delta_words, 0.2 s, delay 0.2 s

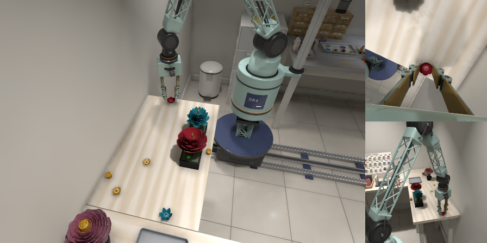R -70 752 960, 0 100 0, -99 0 -10, 44. Base. Camera 788, 0 70 71, 100 0 0

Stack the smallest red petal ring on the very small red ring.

R up 32 near 2 close 4
